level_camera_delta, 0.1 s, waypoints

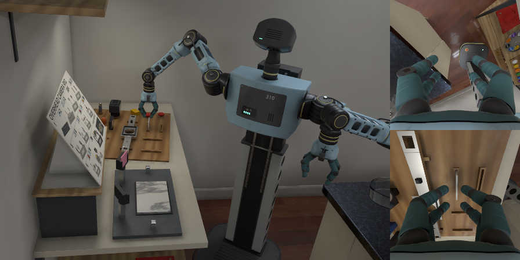R -177 876 1832, 0 100 -1, 100 0 4, 21, tips 19 -18 131, 19 18 131, -19 18 131, -19 -19 131. L 479 678 1048, 0 100 0, -89 0 46, 60, tips 19 38 131, 19 -38 131, -19 -37 131, -19 38 131. Base. Camera 978, 4 46 89, 100 -9 0

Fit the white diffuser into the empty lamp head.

R504517503501500500501t500500500i500500500m500500500r500500500 L499500499500500500501t500500500i500501500m500500500r500500500 B500500500
